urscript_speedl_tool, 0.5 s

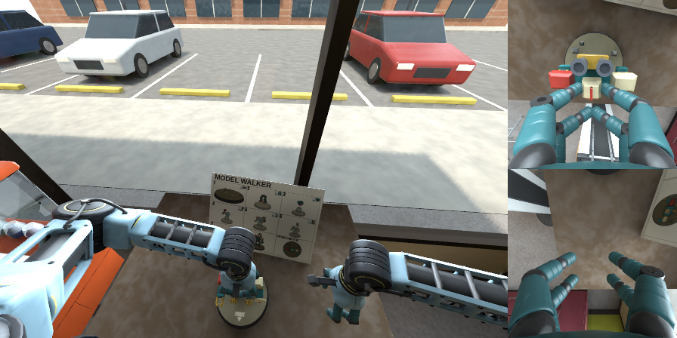R 213 587 141, 0 100 0, 8 0 100, 44, tips 18 -30 131, 19 30 131, -19 30 131, -19 -30 131. L -40 587 169, -3 100 0, 100 3 -6, 19, tips 19 17 130, 19 -19 131, -19 -5 126, -19 6 126. Base. Head 11 42. Camera 1599, 0 67 74, 100 0 0

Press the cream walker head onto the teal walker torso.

speedl(in_tool([0.000, 0.000, 0.000, 0.00, 0.00, 0.00]), a=5) # right
rq_move(155) # right
set_thumb([0.000, 0.000, 0.000]) # right
set_index([0.000, 0.000, 0.000]) # right
set_middle([0.000, 0.000, 0.000]) # right
set_ring([0.000, 0.000, 0.000]) # right
speedl(in_tool([0.002, 0.000, 0.004, 0.00, 0.01, 0.00]), a=5) # left
rq_move(244) # left
set_thumb([0.000, 0.000, 0.000]) # left
set_index([0.000, 0.000, 0.000]) # left
set_middle([0.000, 0.000, 0.000]) # left
set_ring([0.000, 0.000, 0.000]) # left
set_base([0.000, 0.000, 0.000])
set_head([0.00, 0.00])
